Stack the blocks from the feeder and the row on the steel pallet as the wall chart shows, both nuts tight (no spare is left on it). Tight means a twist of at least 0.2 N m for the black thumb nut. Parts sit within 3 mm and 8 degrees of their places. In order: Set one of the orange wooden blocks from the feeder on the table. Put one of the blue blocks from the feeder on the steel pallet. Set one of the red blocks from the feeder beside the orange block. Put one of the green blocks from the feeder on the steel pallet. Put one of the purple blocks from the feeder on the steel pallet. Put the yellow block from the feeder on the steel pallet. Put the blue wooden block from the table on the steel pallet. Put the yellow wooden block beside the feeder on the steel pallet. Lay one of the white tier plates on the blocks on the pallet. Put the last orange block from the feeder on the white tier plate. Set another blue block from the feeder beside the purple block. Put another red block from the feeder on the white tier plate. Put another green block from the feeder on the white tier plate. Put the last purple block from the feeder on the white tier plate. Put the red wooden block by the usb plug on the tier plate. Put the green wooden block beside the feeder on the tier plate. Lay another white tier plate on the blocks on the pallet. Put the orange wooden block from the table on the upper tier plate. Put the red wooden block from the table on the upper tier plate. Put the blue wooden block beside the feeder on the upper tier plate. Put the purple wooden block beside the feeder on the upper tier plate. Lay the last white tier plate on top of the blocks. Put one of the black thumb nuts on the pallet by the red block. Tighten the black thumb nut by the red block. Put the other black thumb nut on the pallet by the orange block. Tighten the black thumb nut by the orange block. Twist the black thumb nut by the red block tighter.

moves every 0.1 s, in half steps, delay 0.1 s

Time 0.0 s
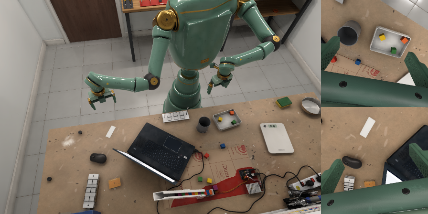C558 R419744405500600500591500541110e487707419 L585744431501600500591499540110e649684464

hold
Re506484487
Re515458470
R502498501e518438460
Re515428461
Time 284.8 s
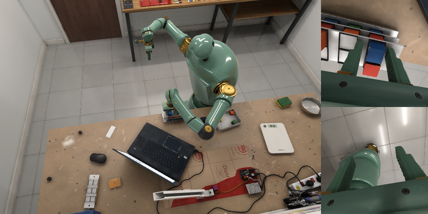C558 R476786548500600500484500599068e509753608 L516801422499600499401499485031e562755367

L500484500
L501462498
L507448490
L519442471498500499500
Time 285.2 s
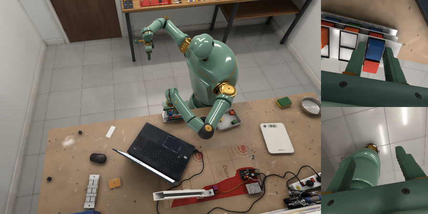C558 R476786548500600500484500599068e509753608 L516798422499600498401499485031e561752367

L531452446496500498500e547474477
L544466421496500500500
L552482405494500499500
L554490400495498497500
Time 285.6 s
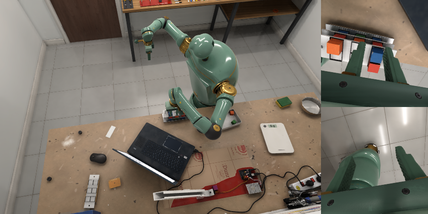C558 R476786548500600500484500599068e509752608 L522788411499600497401499485031e572747362

L555496398495498497507
L554504400
L556506401494500499500
L558504401492500498500
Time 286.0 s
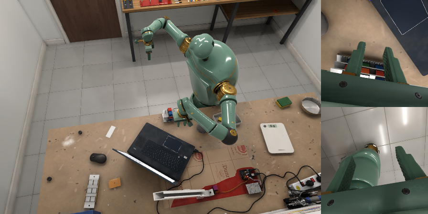C558 R476786548500600500484500599068e509752608 L533787390500600494401499484031e593749356

L558506401
L556508401495498497500
L555508402494498499500
L555506402494498499500
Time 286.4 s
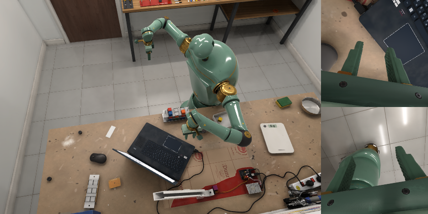C558 R476786548500600500484500599068e509752608 L545788370501600490401499484038e612752355

L556504401494498499500
L557502399493498496500
L556504401493500496500
L556506401494500499500
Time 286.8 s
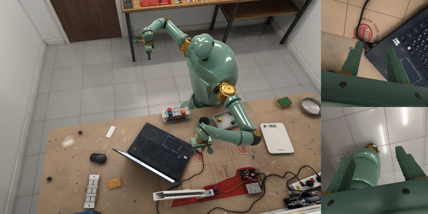C558 R476786548500600500484500599068e509752608 L557789349501599487402499483038e625754358

L557508399494498499500
L554510400494498499500
L552516399494500499500
L551522401494500499500
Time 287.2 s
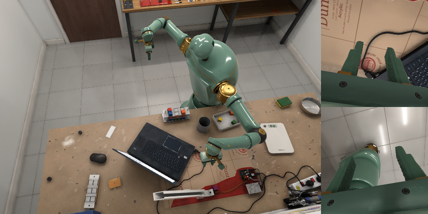C558 R476786548500600500484500599068e509752608 L568791328502599484402499482038e633755361

L545534413494498499500
L534548436494498499500
L520554459494500499500
L511546478
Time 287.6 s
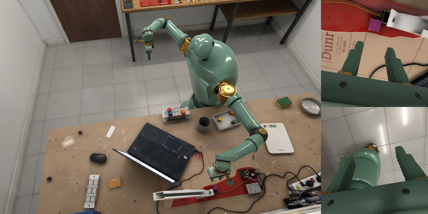C558 R476786548500600500484500599068e509752608 L577798310503598481402499481038e634755361

L506532492
L503516499
L500504500
hold
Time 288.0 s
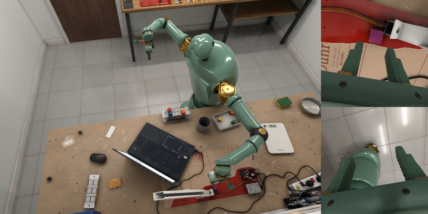C558 R476786548500600500484500599068e509752608 L579805307503598479402499482038e635755362

hold
L499516497
L501534494
L503544490
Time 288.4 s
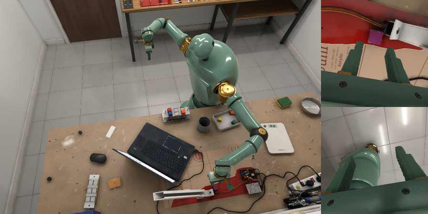C558 R476786548500600500484500599068e509752608 L578808307503598479402499482038e635755362

L503544490500498500500
L502536492
L503526495
L502512496
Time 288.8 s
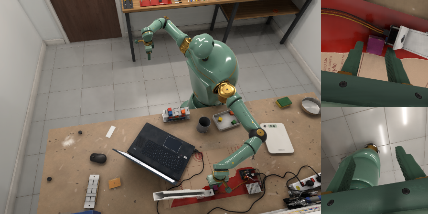C558 R476786548500600500484500599068e509752608 L579816305504598479402500481038e633756361

hold
hold
L500500500500500500462
hold
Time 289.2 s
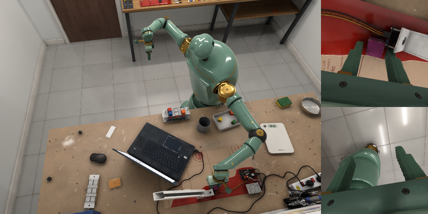C558 R476786548500600500484500599068e509752608 L579817305503598479402499481035e633757361

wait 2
L501496503
L500484504
L501468507
L499454511
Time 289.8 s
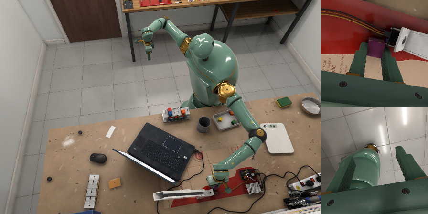C558 R476786548500600500484500599068e509752608 L579816305504598479402499481024e633756361

L501448512
L499452511
L501464507
L500480504
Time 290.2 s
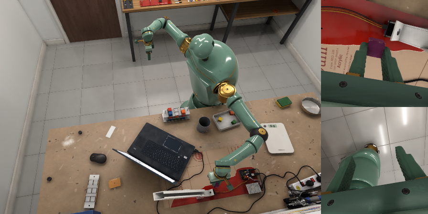C558 R476786548500600500484500599068e509752608 L579806307503598479402499481024e635755362

hold
hold
hold
L500478504
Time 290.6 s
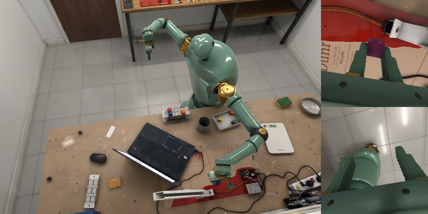C558 R476786548500600500484500599068e509752608 L579804308503598479402499481024e635755362

L498454513
L492440534
L485442557
L476452580
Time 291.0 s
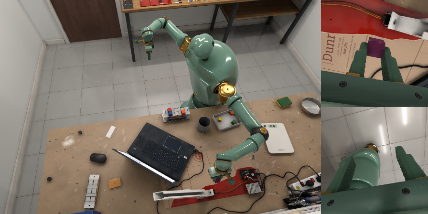C558 R476786548500600500484500599068e509752608 L577794313503598479402499481024e635754362

L469462594502502501500
L466474604
L468482605
L469488607
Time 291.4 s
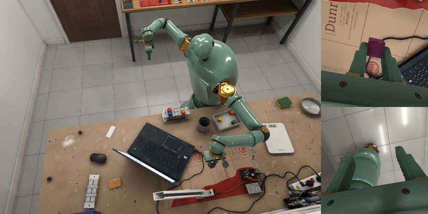C558 R476786548500600500484500599068e509752608 L571787332502598478402498482024e636753362

L469492607503502499500
L467492607
L466492604
Re500502500 L466492604e441498480
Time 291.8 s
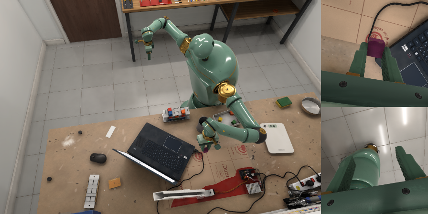C558 R476786548500600500484500599068e509752608 L564785355502598478402498483024e632754360

L466492606e432488480
L467490607501502498500e426472483
L469490607e419458489
L470488606e416448494
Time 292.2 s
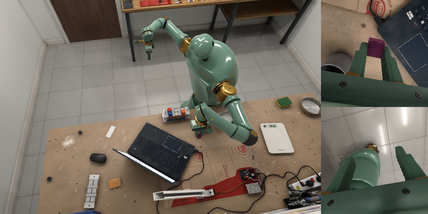C558 R476786548500600500484500599068e509753608 L556783376503598478401499484024e618752356

Re498502499 L468488609e411436505
L466488608e408424515
L468486609502502501500e404420528
L468488609
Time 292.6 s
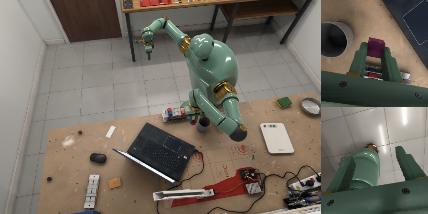C558 R476786548500600500484500599068e509753608 L549781398503597478401499484024e599738357

L468492609
L467500607
L468510605504502500500
L471524595
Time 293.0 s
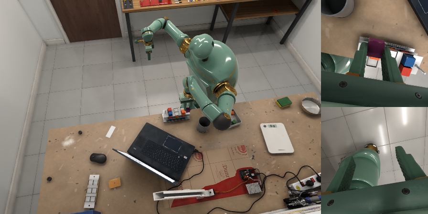C558 R476786548500600500484500599068e509753608 L542780421503597478401499485024e576725367

L475538577
L486556547
L494566521e458548508
L499560506e472552497
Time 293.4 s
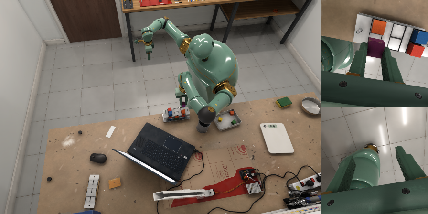C558 R476786548500600500484500599068e509753608 L538789434503598479401499485024e559725377

L501544503
L501522503
L502508501
hold
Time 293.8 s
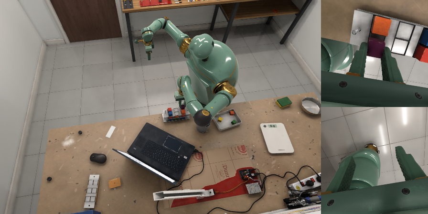C558 R476786548500600500484500599068e509753608 L537797435502598479401499485024e554733377

hold
L499504497
L499508493
L499510493
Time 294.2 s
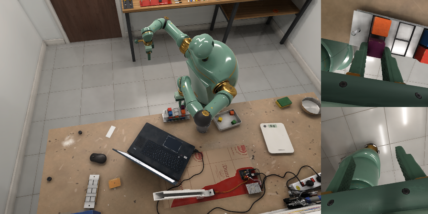C558 R476786548500600500484500599068e509753608 L537798434502598479401499485024e555734376

L502510496
L502508501
L500506500
hold
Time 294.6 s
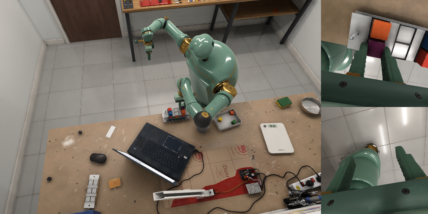C558 R476786548500600500484500599068e509753608 L537800433502598479401499485024e555735376

L500504500500502500500
hold
hold
L500504500502500501514
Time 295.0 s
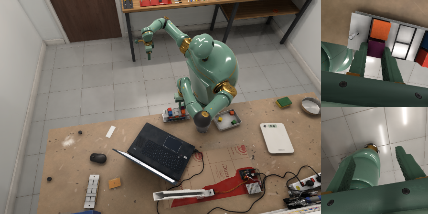C558 R476786548500600500484500599068e509753608 L537800433502598479401499486024e554735376

L500504500502500501507
hold
L502498501500500500500
L502484501
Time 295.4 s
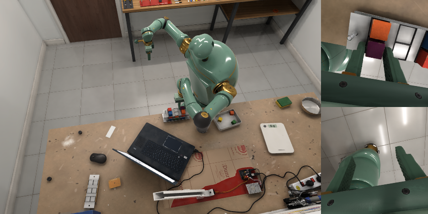C558 R476786548500600500484500599068e509753608 L537800433502598479401499486031e554736376

L500464500
L499448488
L502442470502500501500
L502450443504500500500
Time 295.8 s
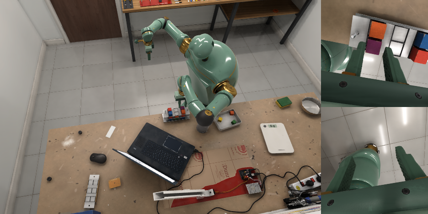C558 R476786548500600500484500599068e509753608 L537792432502598479401499486031e557731375

L499464417506500501500
L497478398506500501500
L500488393504500500500
L501496394504500500500
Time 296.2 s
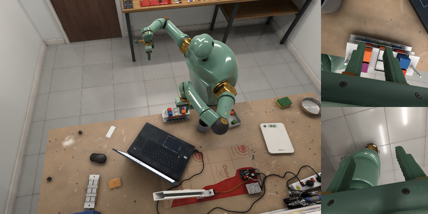C558 R476786548500600500484500599068e509753608 L537786413501599484401499486031e575732364

L499500394504500500500
L500502393504500502500
L499502390504500502500
L498500392504500500500
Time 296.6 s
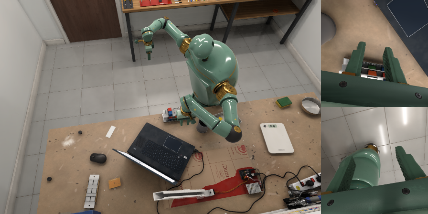C558 R476786548500600500484500599068e509753608 L537785391501599489401499486031e593741357

L498500392504500500500
L497502394504500502500
L497500394504500502500
L497498394504500502500
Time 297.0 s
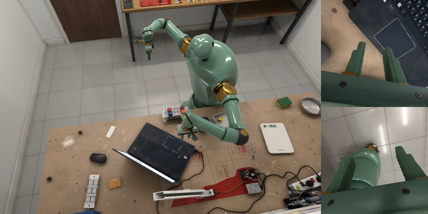C558 R476786548500600500484500599068e509753608 L536786368500600494401499486031e604747355

L499500394504500500500
L500500395504500500500
L501502403504498502500
L500502415502500501500
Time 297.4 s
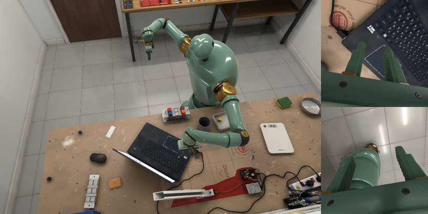C558 R476786548500600500484500599068e509753608 L536785346500600499401500486031e606750355

L496502431502500501500
L495502455
hold
L500500496
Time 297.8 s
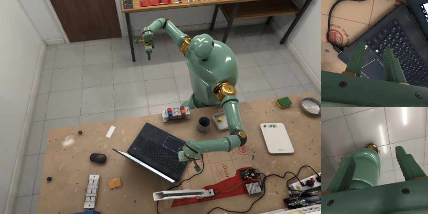C558 R476786548500600500484500599068e509753608 L536786334499600501401499486031e603750355

hold
hold
R499492502 L499492502
R499476502e500484500 L501476503e498490504
R501460503499500502500e501470498 L503458504499500502500e499478506
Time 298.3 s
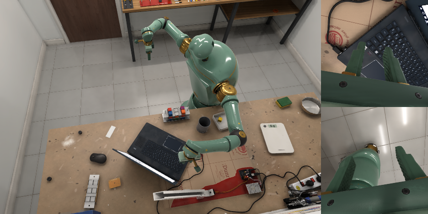C558 R476786548500600500484500599068e509753608 L536785334499600500401499486031e602750355

R504450502e501464498 L505448503e498468508
R502458501e499470497 L504458502e497468510
R500464500e497474496 L500466500e496466509
R500468500e499474497 L498468499e496468509
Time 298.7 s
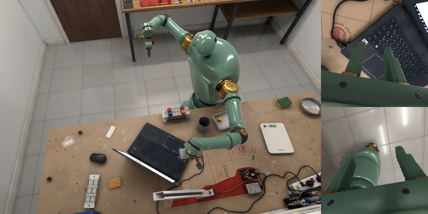C558 R476777548499600499484500599068e509746608 L536776334498600500401498485031e602745356

R502466501e500472496 L500464500e496466509
R500468500e500470496 L500468500e496466509
R498478499e502472496 L498480499e496470509
R498492499501500498500 L498494499501500498500e493488505
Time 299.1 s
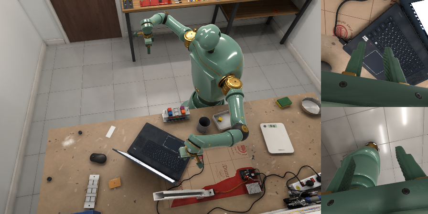C558 R476770548499600499484500599068e509741607 L536769334498600500401498486031e601737358

L500502500e497500501
hold
L500496500
hold
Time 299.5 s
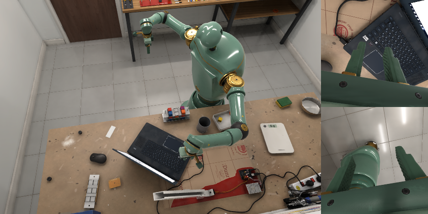C558 R475769548500600500484500599068e509740606 L535769334500600500401500486031e600736359

hold
R500500500 B502498504
B506495511
B510493518
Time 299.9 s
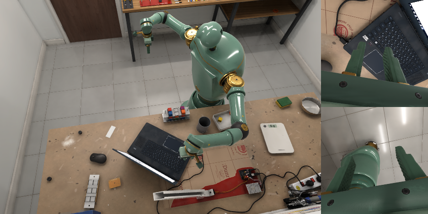C558 R475769547500600500484500599068e508739606 L536769334499600500401499485031e600736359

B513491524
B516488529
B519486534
B521485539
